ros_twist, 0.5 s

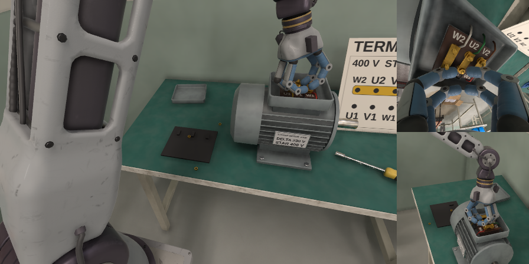R 791 -337 230, -12 -31 -94, 51 -83 21, 14, tips 18 -16 130, 18 14 131, -18 10 130, -18 -10 130. Base. Camera 275 -215 535, 70 23 -68, 25 -96 -7

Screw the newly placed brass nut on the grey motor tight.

twist: {linear: {x: 0.010, y: -0.010, z: 0.009}, angular: {x: -0.01, y: 0.00, z: 0.82}}
gripper: {position: 0.012}
thumb: {thumb_x: 0.000, thumb_y: 0.003, thumb_z: 0.000}
index: {index_x: 0.000, index_y: 0.000, index_z: 0.000}
middle: {middle_x: 0.000, middle_y: 0.006, middle_z: 0.000}
ring: {ring_x: 0.000, ring_y: -0.005, ring_z: 0.001}
cmd_vel: {linear: {x: 0.000, y: 0.000}, angular: {z: 0.000}}
